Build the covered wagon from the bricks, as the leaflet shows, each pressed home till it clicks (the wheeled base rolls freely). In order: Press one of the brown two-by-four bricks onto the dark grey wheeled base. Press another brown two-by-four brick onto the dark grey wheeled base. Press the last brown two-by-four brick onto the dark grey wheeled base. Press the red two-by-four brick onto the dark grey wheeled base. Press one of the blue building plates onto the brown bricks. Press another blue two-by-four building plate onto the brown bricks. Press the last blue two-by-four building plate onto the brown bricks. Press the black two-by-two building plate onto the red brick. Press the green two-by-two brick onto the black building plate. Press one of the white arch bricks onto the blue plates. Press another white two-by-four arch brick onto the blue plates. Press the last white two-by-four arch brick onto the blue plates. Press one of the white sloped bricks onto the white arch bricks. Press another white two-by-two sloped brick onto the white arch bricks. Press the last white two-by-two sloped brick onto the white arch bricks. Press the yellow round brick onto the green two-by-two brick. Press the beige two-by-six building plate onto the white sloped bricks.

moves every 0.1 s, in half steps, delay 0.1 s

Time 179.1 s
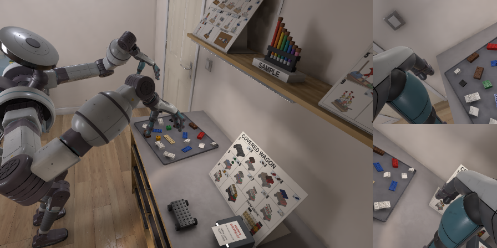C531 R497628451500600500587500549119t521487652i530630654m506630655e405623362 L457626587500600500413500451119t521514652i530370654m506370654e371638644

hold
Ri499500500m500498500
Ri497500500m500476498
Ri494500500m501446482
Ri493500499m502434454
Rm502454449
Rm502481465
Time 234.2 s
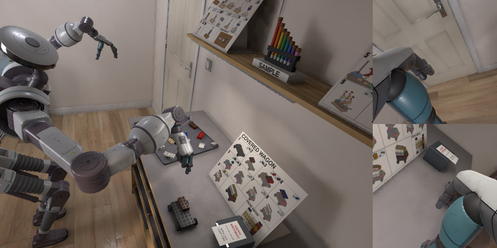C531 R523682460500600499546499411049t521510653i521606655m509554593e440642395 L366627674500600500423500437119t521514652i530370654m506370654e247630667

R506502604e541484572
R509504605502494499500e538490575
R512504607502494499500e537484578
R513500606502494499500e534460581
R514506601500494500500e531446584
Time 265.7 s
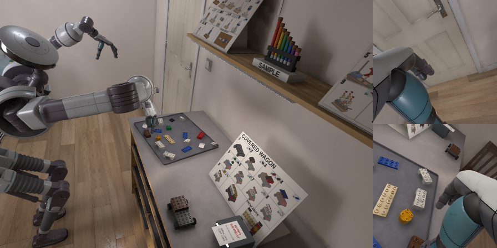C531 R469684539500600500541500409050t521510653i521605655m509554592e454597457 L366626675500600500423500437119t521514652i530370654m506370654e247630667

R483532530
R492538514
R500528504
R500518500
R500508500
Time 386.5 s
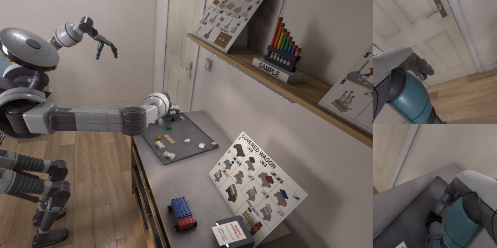C531 R503706599504600504570495572006t524540634i526577636m508554593e461631466 L366626675500600500423500437119t521514652i530370654m506370654e248632667

R500504500t501503497i501495497m500500496
Rt501505497i501495497
Rt500504498m500500496
Rt500504499i500497499m500500496
Rt500502499i500498499m500500496
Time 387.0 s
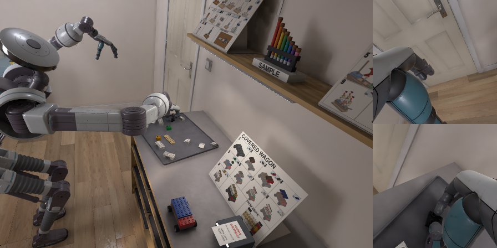C531 R503706599504600504570495572007t524538633i526576635m509554588e461631466 L366626675500600500423500437119t521514652i530370654m506370654e248632667

R500502500m500500496
Rm500501497
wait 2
Rm500500501
R500504500
Rt500503499m501500500
R500502500i500497499m500500498
Rt501504499i501496499m500500497
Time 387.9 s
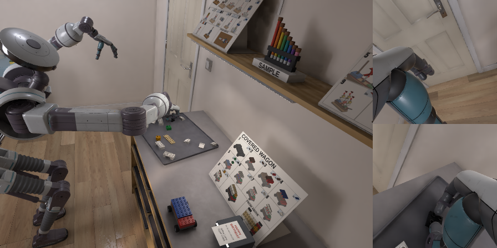C531 R503706599504600504570495572007t524538633i526576635m509555583e461631466 L366626675500600500423500437119t521514652i530370654m506370654e248632667

Rm500500497
Rt501505498i501495498
Rm500501498
R500500500i501494498
hold
R501498502i500495498
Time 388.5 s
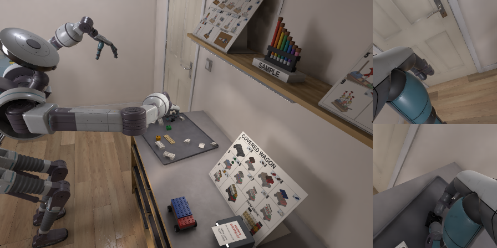C531 R503706599504600504570495572007t524538633i527576635m509556579e461631466 L366626675500600500423500437119t521514652i530370654m506370654e248632667

R500494500t500503499i500497499
R500492500m500499502
R500490500m500499503
R500490500m500499504
R500492500
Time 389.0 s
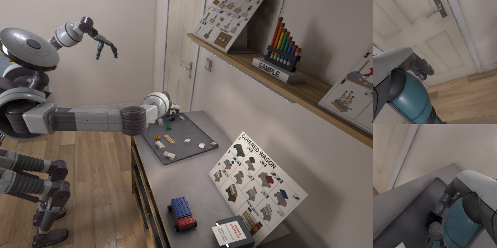C531 R503704599504600504570495572007t524538633i526576636m509555581e461631466 L366626675500600500423500437119t521514652i530370654m506370654e248632667

hold
hold
R500498500
R500494500
R500488500
R500476500
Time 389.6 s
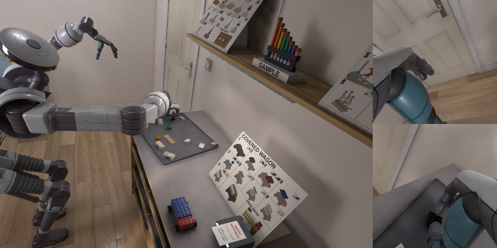C531 R503703599504600504570495572007t524538633i526576636m509555583e461630466 L366626675500600500423500437119t521514652i530370654m506370654e248632667

R502464499
R502452495e497472492
R503444484e497468486
R504444464e497470463
R507450444501502502500e497476446 Le503504501
